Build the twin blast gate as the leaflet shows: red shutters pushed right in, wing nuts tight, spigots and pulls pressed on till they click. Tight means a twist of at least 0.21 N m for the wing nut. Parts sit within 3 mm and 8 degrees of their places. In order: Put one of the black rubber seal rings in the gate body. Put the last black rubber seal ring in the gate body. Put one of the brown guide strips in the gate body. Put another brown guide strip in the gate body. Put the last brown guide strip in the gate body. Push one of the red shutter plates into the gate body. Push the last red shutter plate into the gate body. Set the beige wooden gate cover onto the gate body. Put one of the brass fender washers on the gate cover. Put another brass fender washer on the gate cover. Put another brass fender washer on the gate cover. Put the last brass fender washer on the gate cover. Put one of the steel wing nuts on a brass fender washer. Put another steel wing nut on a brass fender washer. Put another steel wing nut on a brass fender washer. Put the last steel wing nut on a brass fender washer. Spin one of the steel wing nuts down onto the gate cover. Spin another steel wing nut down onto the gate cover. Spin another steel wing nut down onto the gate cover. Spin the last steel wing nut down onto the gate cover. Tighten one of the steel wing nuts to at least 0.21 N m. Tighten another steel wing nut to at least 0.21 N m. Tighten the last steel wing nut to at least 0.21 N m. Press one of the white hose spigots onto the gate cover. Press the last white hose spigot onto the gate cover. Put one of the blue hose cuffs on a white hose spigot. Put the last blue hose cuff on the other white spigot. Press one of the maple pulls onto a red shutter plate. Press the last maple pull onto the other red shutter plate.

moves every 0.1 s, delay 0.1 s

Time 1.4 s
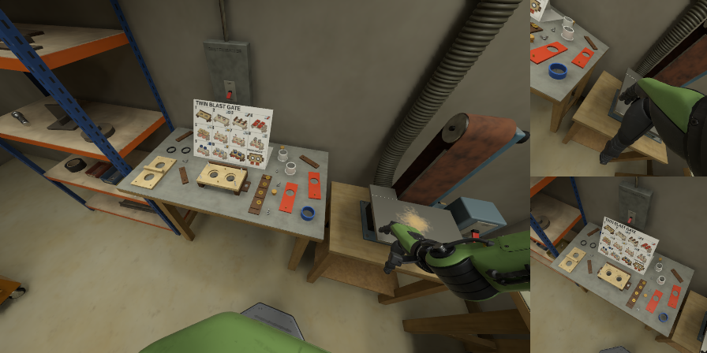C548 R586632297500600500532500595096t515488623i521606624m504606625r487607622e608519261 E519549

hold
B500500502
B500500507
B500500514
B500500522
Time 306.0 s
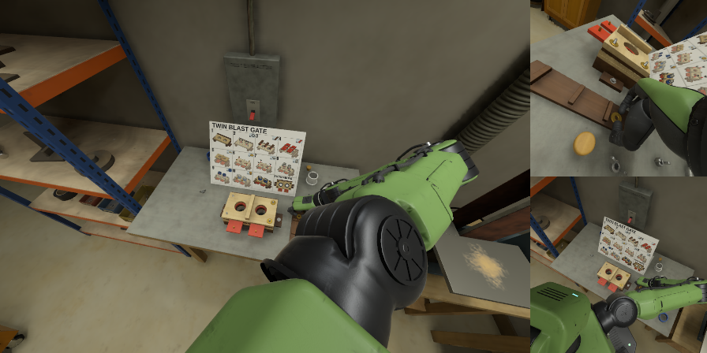C551 R535682340500600500404500528007t518531607i518561608m507544565r490542557e591572314 E451552

R500484499e500484500
R500488499e500488500
hold
hold
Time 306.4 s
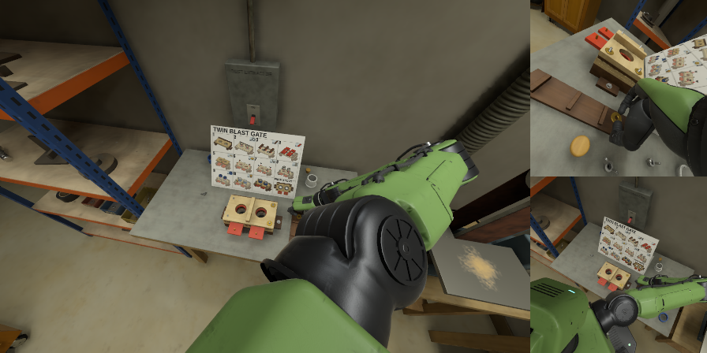C551 R536682340500600500404500528007t518531607i518561609m507544565r490542557e591572314 E451552

hold
hold
hold
R497497503
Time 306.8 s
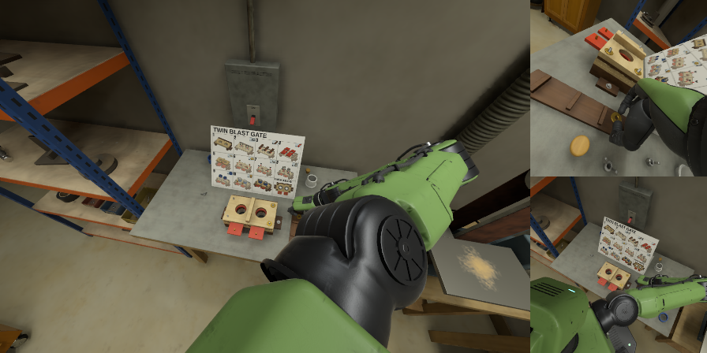C551 R535682339500600500404500528007t518531607i518561609m507544565r490542557e591572314 E451552

R494494507
R489492510499500500500
R486490512
R483489514
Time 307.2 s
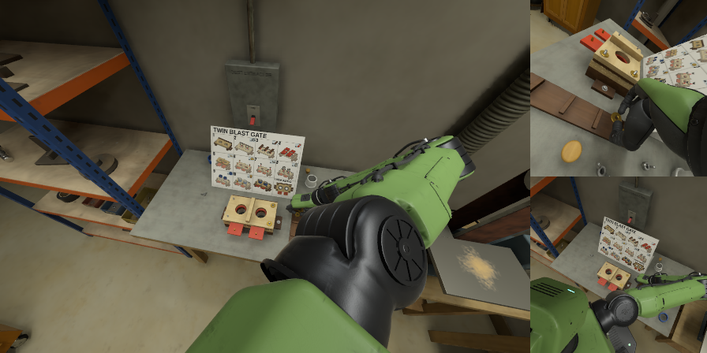C551 R533681342500600500404500528007t518531607i518561609m507544565r490542557e589571317 E451552

R481487514500501499500
R481486514
R481486514
R481486513501501500500
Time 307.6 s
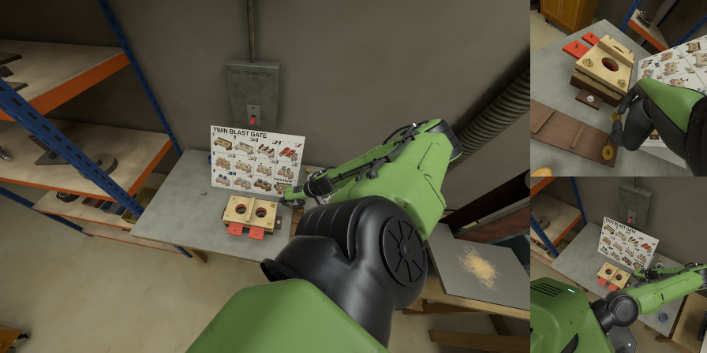C551 R527676347501600499404501529007t518531607i518561609m507544565r490542557e584566324 E451552

R481486513
R481485512500501500500
R480485511
R479484511500501500500
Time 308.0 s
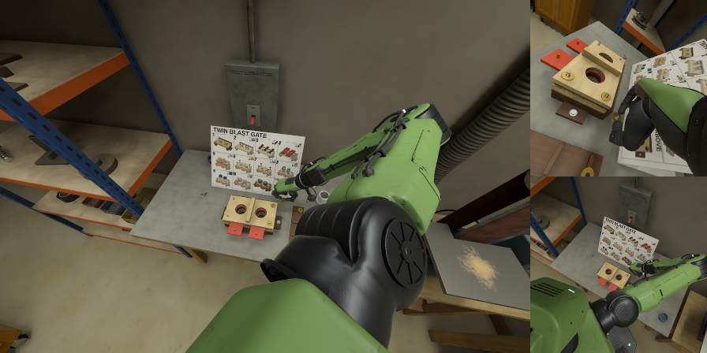C551 R517669354501600500405501530007t518531607i518561609m507544565r490542557e578561330 E451552

R479484510
R480484509500502500500
R480485507
R480484506500502500500
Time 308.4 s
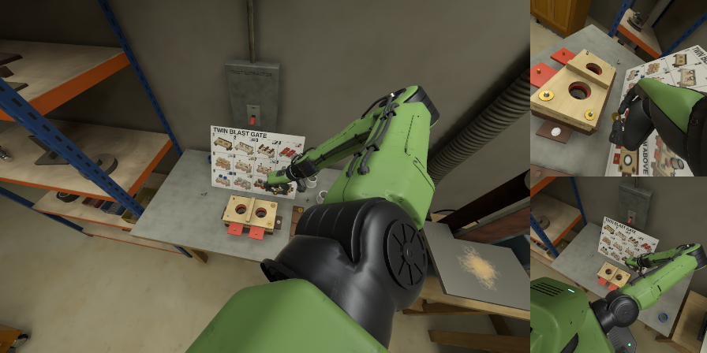C551 R510663358501600499405502531007t518531607i518561609m507544565r490542557e572555336 E451552

R479483505
R478483504500501500500
R478483503500502500500
R478483502
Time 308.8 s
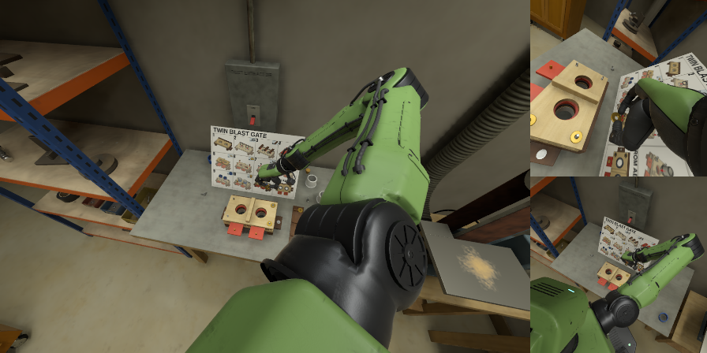C551 R500655360502600499406502534007t518531607i518561609m507544565r490542557e564549341 E451552

R478482502500502501500
R478482501500502501500
R478482500500502500500
R478482499500502500500
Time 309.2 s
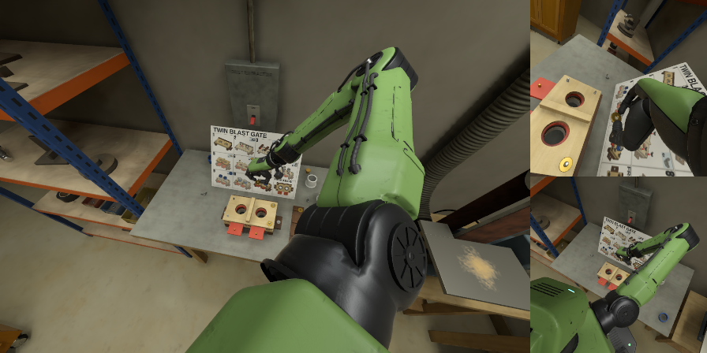C551 R490648361501600499407501537007t518531607i518561609m507544565r490542557e556541344 E451552

R478482498500503500500
R479482497
R480483497500502500500
R480483497500503500500
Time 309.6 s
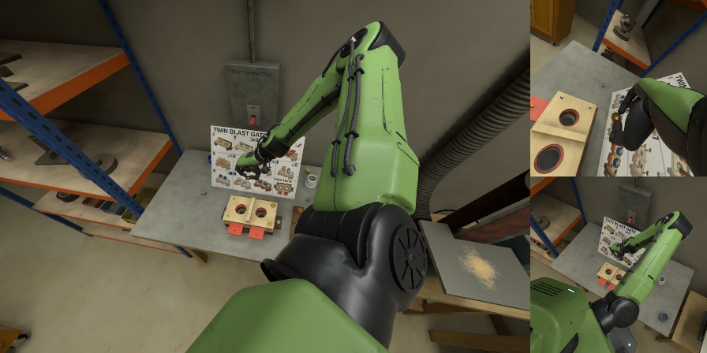C551 R481640361501600499408502540007t518531607i518561609m507544565r490542557e546533346 E451552

R480482495500503500500
R480482494500503501500
R480483493501503501500
R482484493501503501500
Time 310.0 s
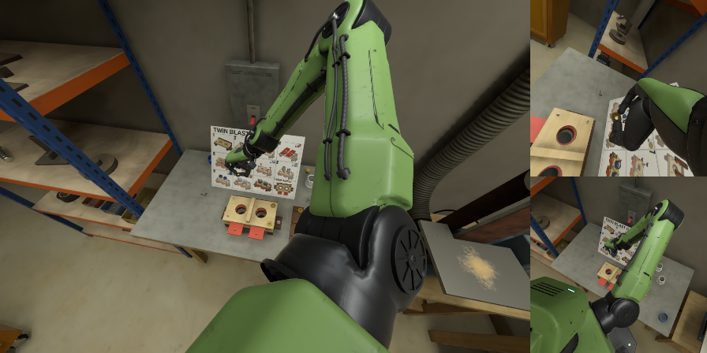C551 R473633359501600499410502544007t518531607i518561609m507544565r490542557e536524346 E451552

R484485494t500502499i501494497
R487487496500502501500
R491491496
R496495497
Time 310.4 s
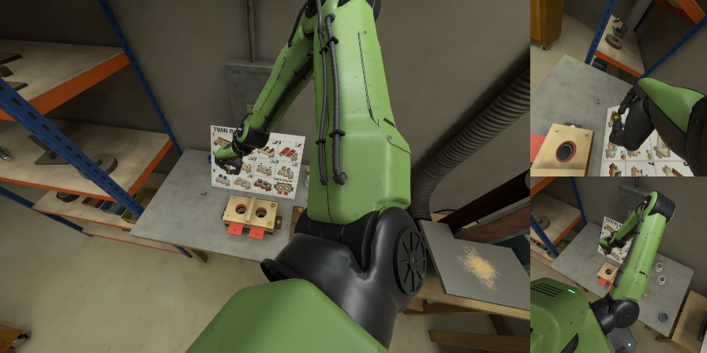C551 R466626356500600500412500547007t518531607i518561608m507544565r490542557e527517344 E451552

hold
hold
hold
hold
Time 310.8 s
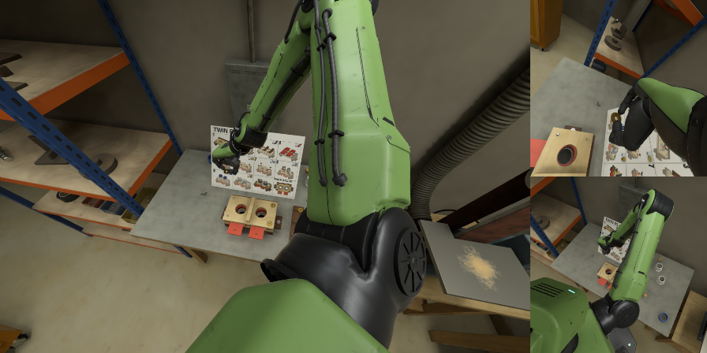C551 R464625356500600500412500547007t518531607i518561608m507544565r490542557e526515343 E451552

R499503500
R499509500e496507500
R500515500e497514500
R500521500501500500500e497519500
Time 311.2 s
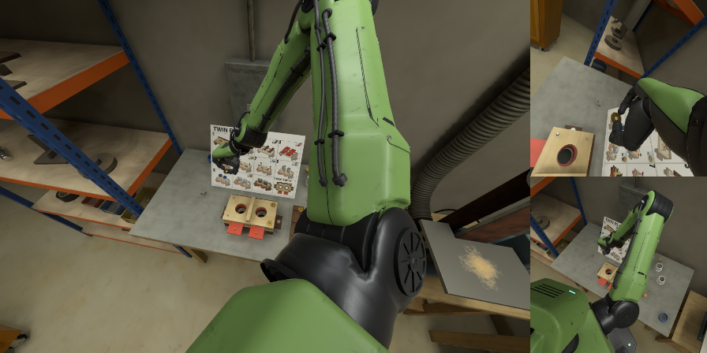C551 R464625356500600500412500547007t518531607i518561608m507544565r490542557e525515343 E451552

R500526500e495522500
R499528500500500500500e493523500
R499527500e495523500
R499526499e497523500
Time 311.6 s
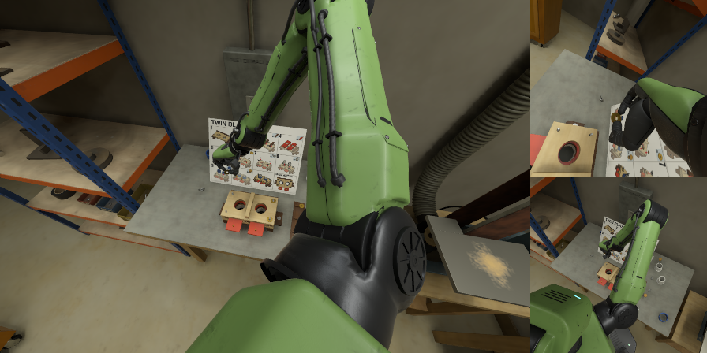C551 R465626356501600500412501548007t518531607i518561608m507544565r490542557e524516343 E451552

R499524499e499522500
R499524500e499522500
R499523500e500522500
R499524500e500523500
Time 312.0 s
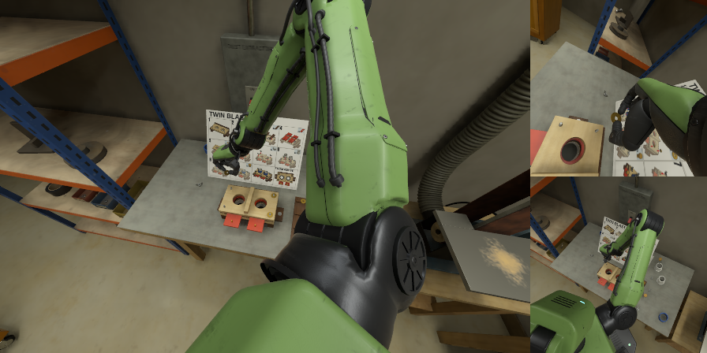C551 R465627356502600500412501548007t518531607i518561608m507544565r490542557e523517343 E451552

R499524500e499522500
R499524500e500522500
R499523500e500522500
R499524500e500522500
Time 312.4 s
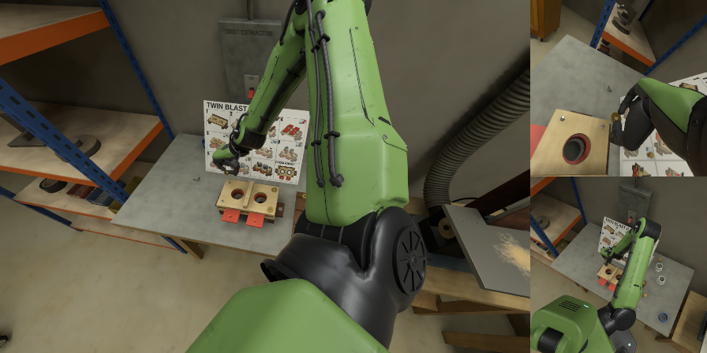C551 R465627356502600500412501548007t518531607i518561608m507544565r490542557e523516343 E451552

R499522500e501522500
R499518499e505521499
R499511499e505515500
R500504500
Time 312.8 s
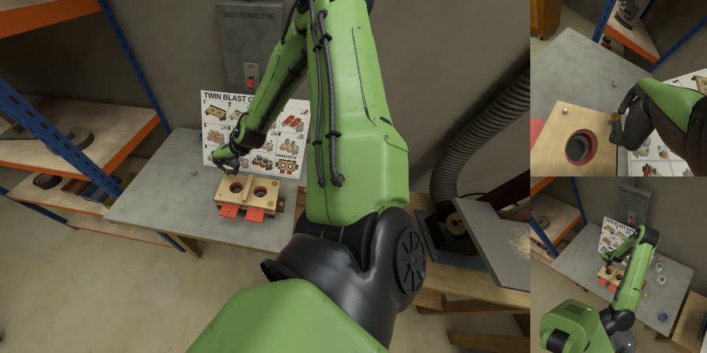C551 R465626356501600500412501548007t518531607i518561608m507544565r490542557e525515343 E451552

hold
hold
hold
R500501500
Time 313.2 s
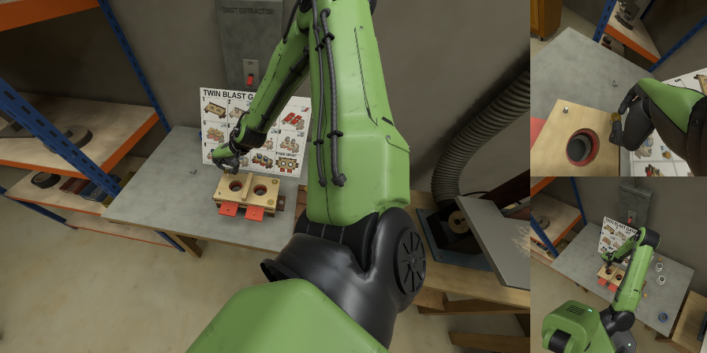C551 R464625356500600500412500548007t518531607i518561608m507544565r490542557e525515343 E451552

R500505500e500505500
R500510500e500511500
R500513500e500513500
R500510500e499510500
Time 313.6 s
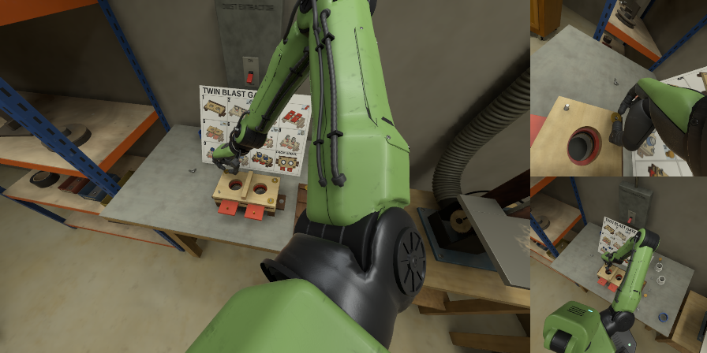C551 R465626356500600500412500548007t518531607i518561608m507544565r490542557e525515343 E451552

hold
hold
hold
R500500500
hold
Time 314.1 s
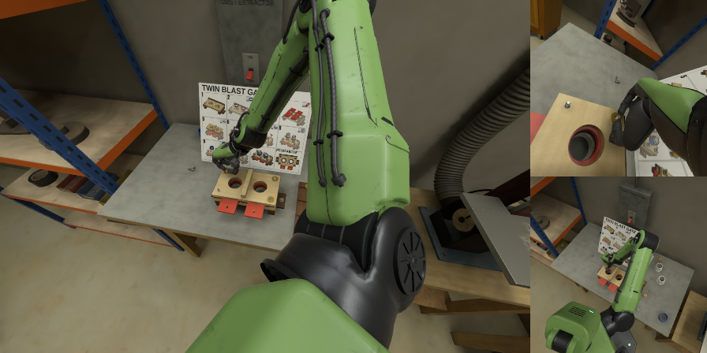C551 R465626356500600500412500548007t518530607i518560608m507544565r490542557e525515343 E451552

Rt499502499i500497499
Rt500500499i500499500
Rt500498500i500502500
Rt500496501i500503500
Rt500495501i500505500
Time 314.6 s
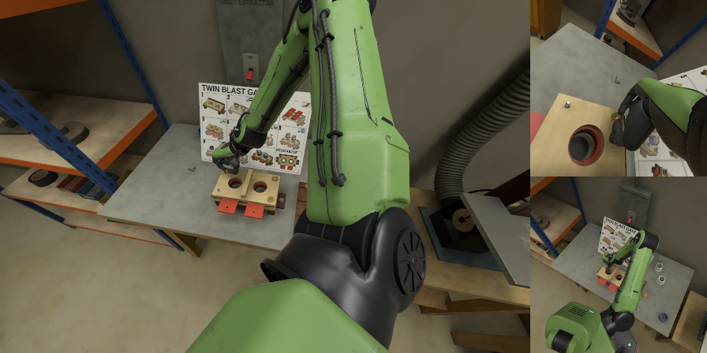C551 R465626356500600500412500548007t518530607i518561608m507544565r490542557e525515343 E451552

Rt500496500i499507500m500499504r500499504
Rt499498499m500500506r500499505
Rm500500506r500499506
Ri500501499m499500506r500499505
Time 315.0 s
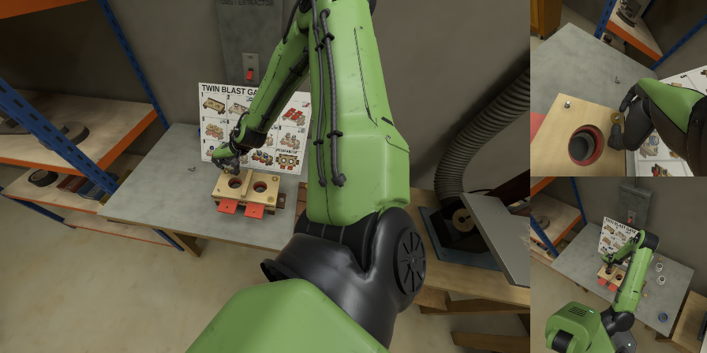C551 R464626356500600500412500548015t518525607i517568608m507543568r490541561e525515343 E451552

Rt500500499
hold
Rm500500501
Rr500500501
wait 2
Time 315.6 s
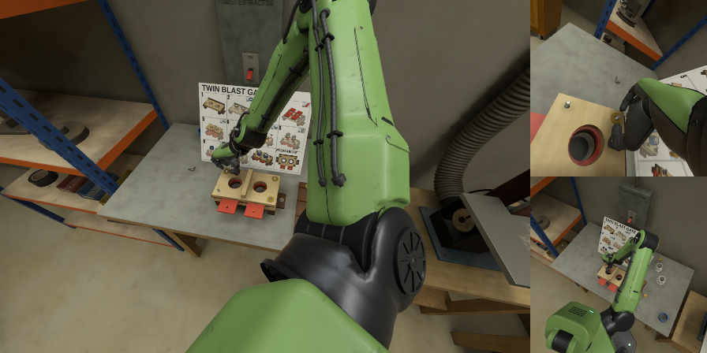C551 R465626356500600500412500548016t517525606i517569607m506543574r490540566e525515343 E451552

R500498500
R500494500e500495500
R500488499e499488500
R500482499e499482500
R500478499e502480500
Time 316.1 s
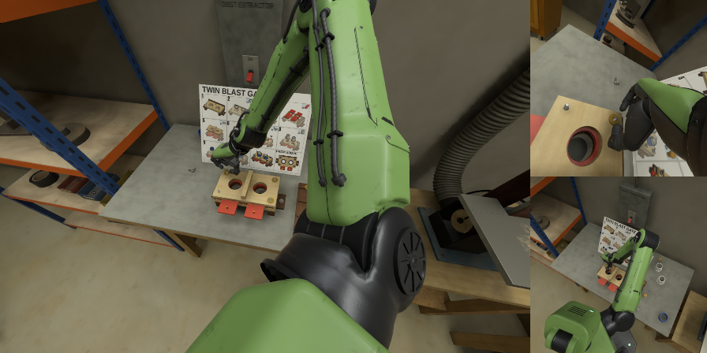C551 R464625356500600500412500548016t517525606i517569607m506543574r490540566e525515343 E451552

R500473500e505477500
R501472500e506477500
R501473500e504477500
R501476500e501478500
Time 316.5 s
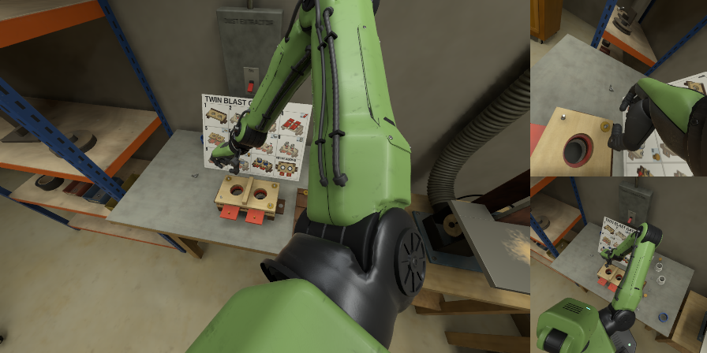C551 R464624356499600500412499547016t517525606i517569607m506543574r490540566e526515343 E451552

R501476500e501478500
R501477500e500478500
R501476500e501478500
R501476500e500477500
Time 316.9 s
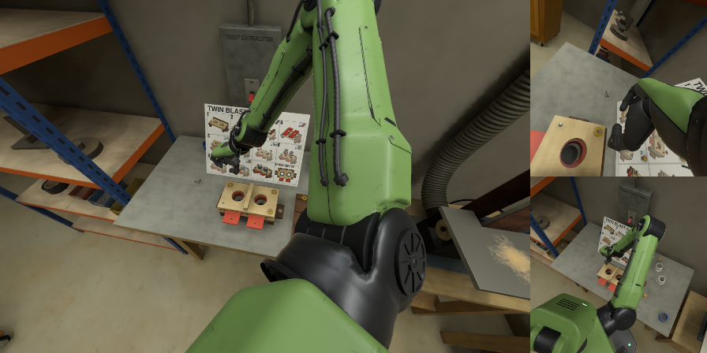C551 R464624356499600500412499547016t517525606i517569607m506543574r490540566e526515343 E451552

R501476499e500478500
R501475499e501477500
R501475500e501477500
R501476500e500478500
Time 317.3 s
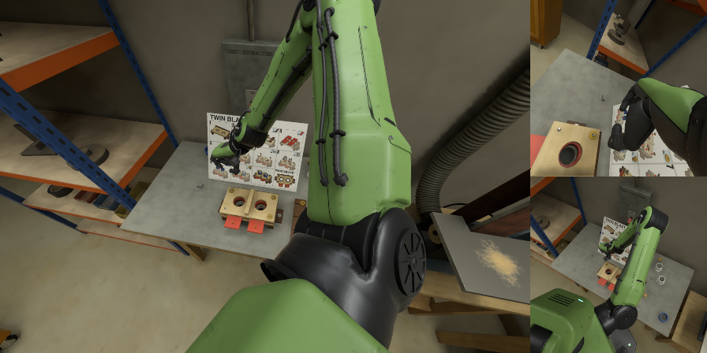C551 R464624356499600500412499547016t517525606i517569607m506543574r490540566e526515343 E451552

R501478500e499478500
R501481500e495478501
R501487500e495483501
R500493500e497492500
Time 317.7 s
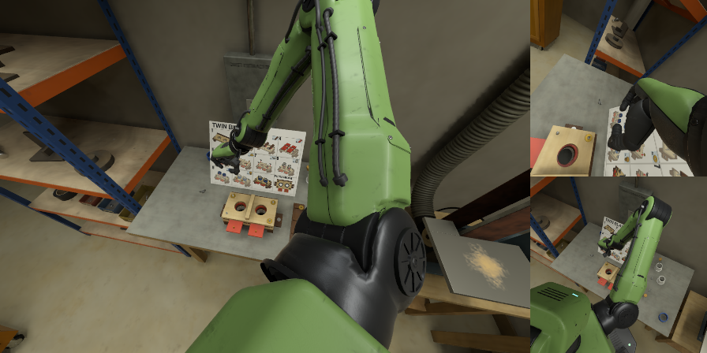C551 R464625356500600500412500547016t517525606i517569607m506543574r490540566e525515343 E451552

hold
hold
hold
hold
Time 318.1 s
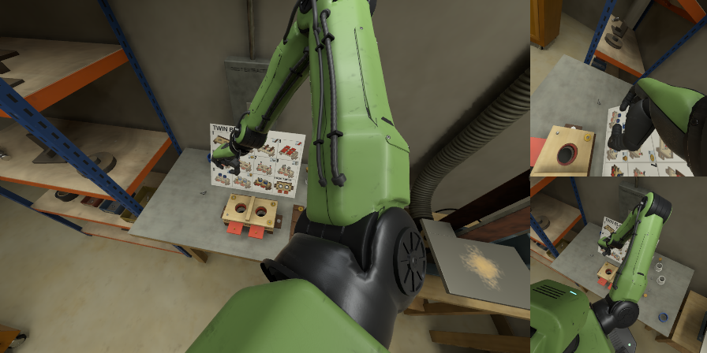C551 R465626356500600500412500548016t517525606i517569607m506543574r490540566e525516343 E451552

R503503501500499500500
R507506502500498500500
R512511503499497500500
R515514503499497499500
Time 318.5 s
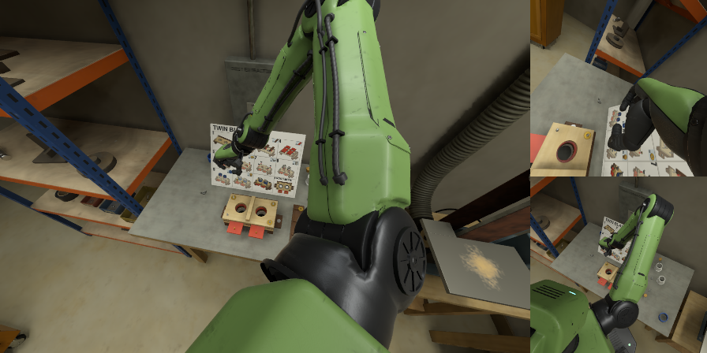C551 R467627357500600500411500546016t517525606i517569607m506543574r490540566e528517344 E451552

R518517505499497499500
R520518505499496499500
R521519505500495499500
R521518505500495500500
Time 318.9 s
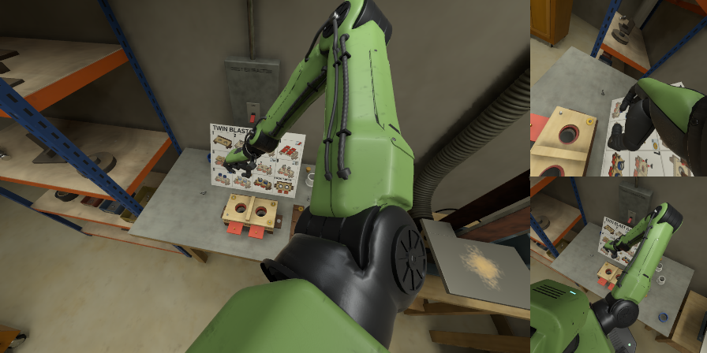C551 R474634358502600498409502542016t517525606i517569607m506543574r490540566e537525346 E451552

R521518504500496500500
R521518503500496500500
R520517502500496500500
R520517502500496500500
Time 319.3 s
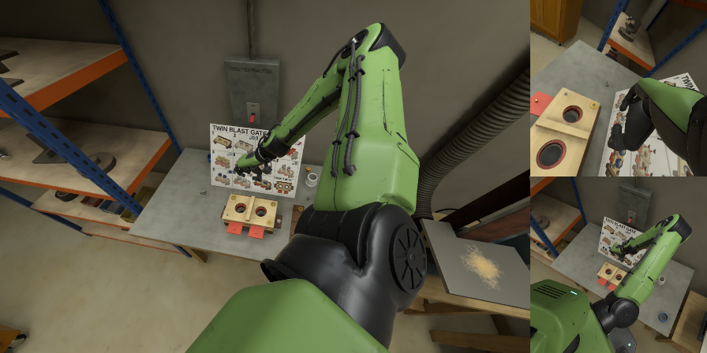C551 R484643360502600498406502535016t517525606i517569607m506543574r490540566e548534346 E451552

R521518501500497500500
R522518500500497500500
R521517499500496500500
R521517498500497500500
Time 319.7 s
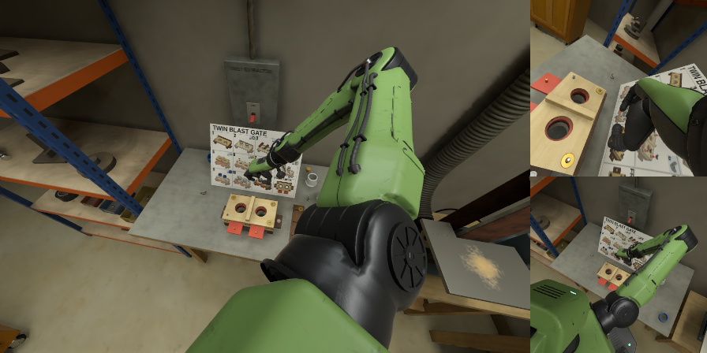C551 R492649360502600498405502531016t517525606i517569607m506543574r490540566e557542344 E451552

R521516498500497500500
R521516498500497500500
R521516497500497500500
R522516496500498500500
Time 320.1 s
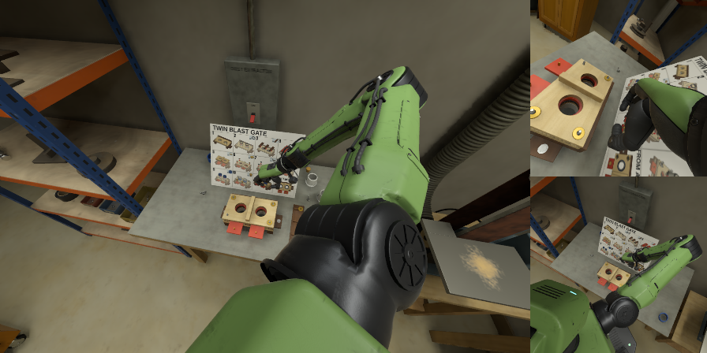C551 R502657360501600499403502525016t517525606i517569607m506543574r490540566e565549341 E451552

R522516495500498500500
R523516493500498500500
R523516493500498500500
R523515493500498500500
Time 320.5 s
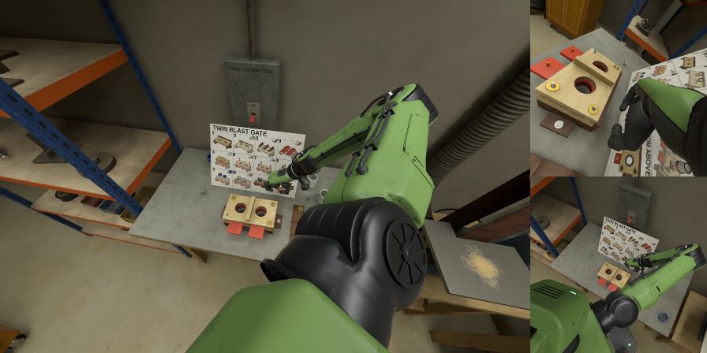C551 R512664357501600499403501522016t517525606i517569607m506543574r490540566e572555336 E451552

R523514494500498500500
R523514493500498500500
R524514492500498500500
R524514491
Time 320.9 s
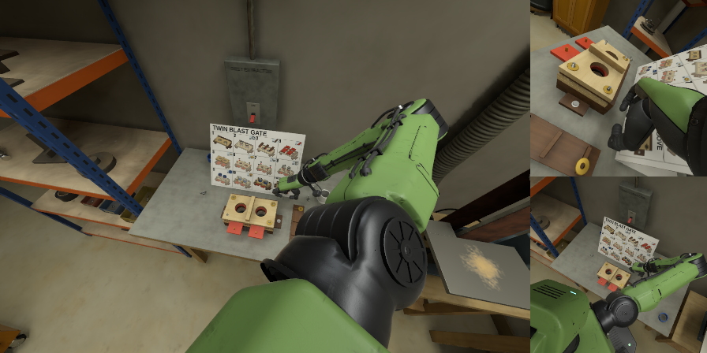C551 R522670354500600499402501519016t517525606i517569607m506543574r490540566e578560331 E451552

R524513492500499500500
R523513491501499500500
R521511491501499500500
R519509492500499500500
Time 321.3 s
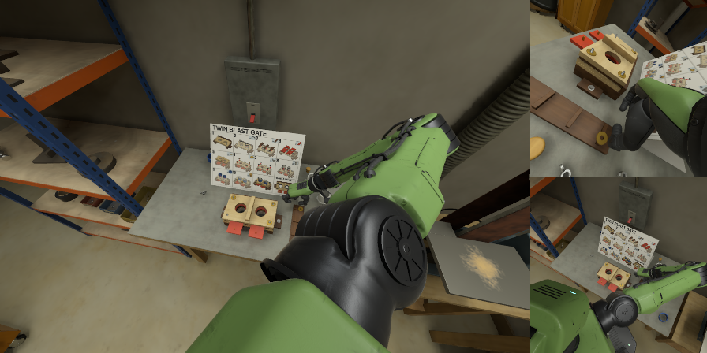C551 R532676351500600500402500518016t517525606i517569607m506543574r490540566e583565325 E451552

R514507494500499500500
R510505496
hold
R501501499
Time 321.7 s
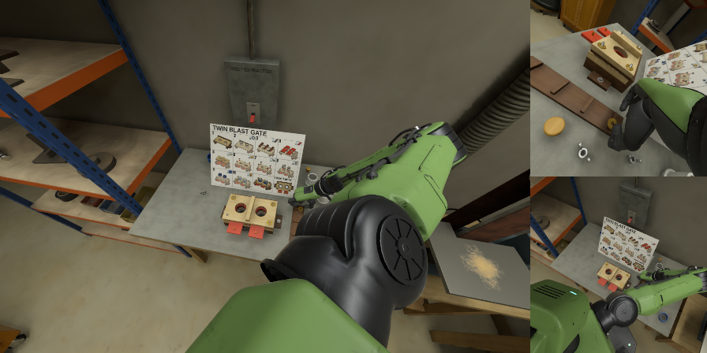C551 R538679348500600500401500517016t517525606i517569607m506543574r490540566e586567322 E451552

hold
hold
R500502500
R500507500e500508501
R500513500e500513500
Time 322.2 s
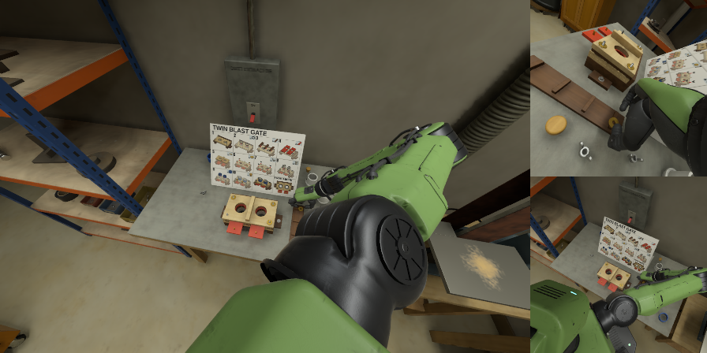C551 R538679348500600500401500517016t517525606i517569607m506543574r490540566e586567322 E451552

R499513500e500513500
R499507500
hold
hold
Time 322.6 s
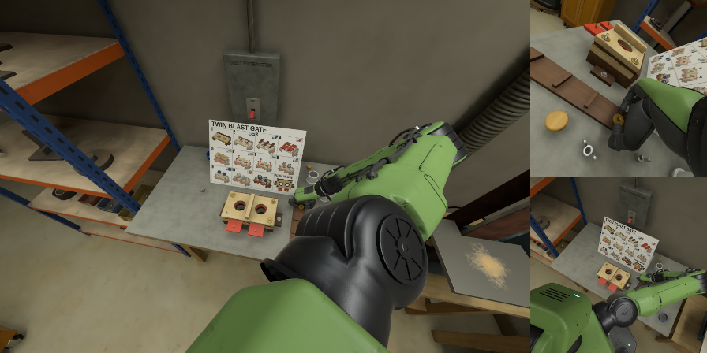C551 R538679348500600500401500517016t517525606i517569607m506543574r490540566e586567321 E451552

R500500500
hold
hold
R500501500
hold
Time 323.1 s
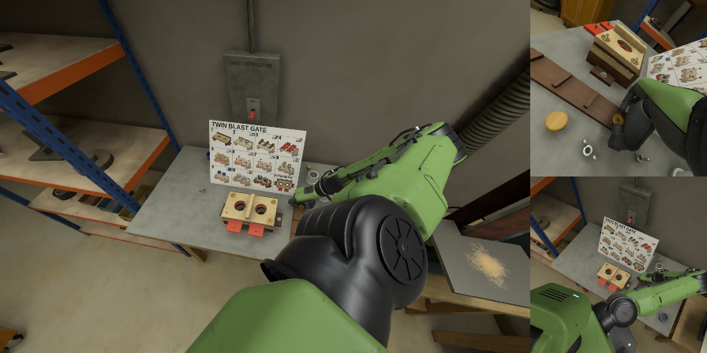C551 R538679348500600500401500517016t517525606i517569607m506543574r490540566e586567321 E451552

hold
hold
Rt500505500i500495500
hold
hold
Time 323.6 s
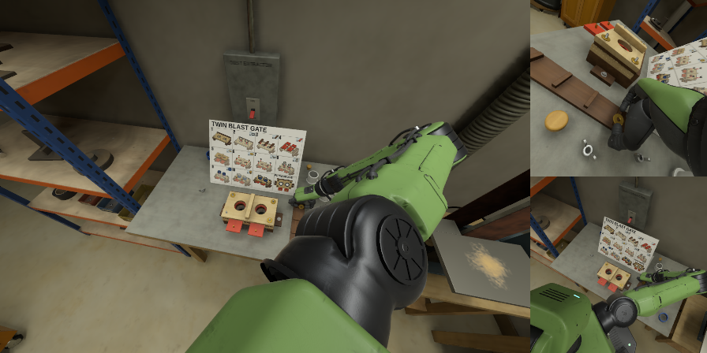C551 R538679348500600500401500517013t517527606i517567607m506543574r490540566e586567322 E451552

Ri501495500
hold
Rt501502500i501495500
Ri500498500
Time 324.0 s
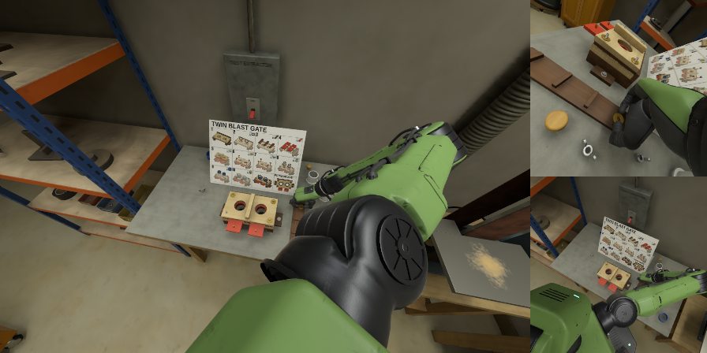C551 R538679348500600500401500517007t517530606i518562608m506543574r490540566e586567322 E451552

Rt501501499i500498499r500500499
Rt500502498i500497498m500500497r500500497
hold
Rt500504498i501495498m500500497r500500497
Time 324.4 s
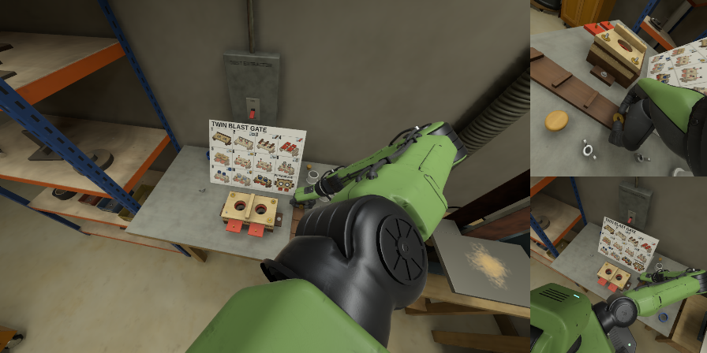C551 R538679348500600500401500517007t518530606i518561608m506543572r490540564e586567322 E451552

Rm500500497r500500497
Rm500500497r500500497
Rm500500497r500500497
Rm500500497r500501497
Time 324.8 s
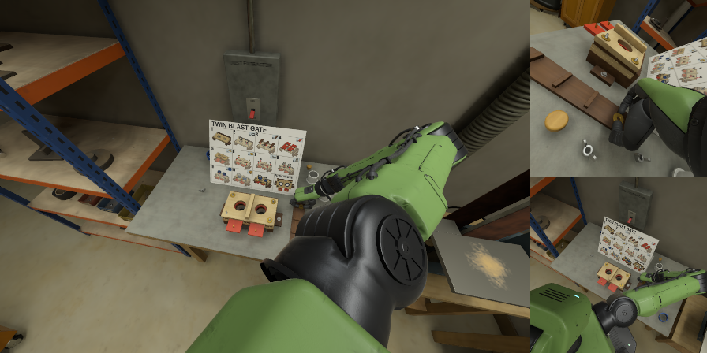C551 R538679348500600500401500517007t518531606i518562608m506543569r490540561e586567322 E451552

hold
Rm500501498
Rt499503498m500501498r499501499
hold
hold
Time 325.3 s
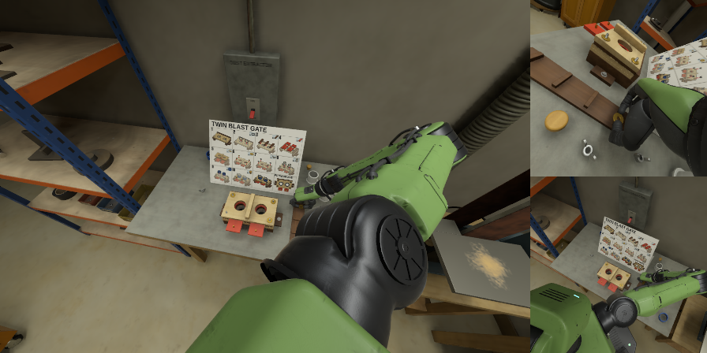C551 R538679348500600500401500517007t518531606i518562608m506544565r490541558e586567322 E451552

R500499500
R500493500e500493500
R500486500e500486500
R500483499e500484500
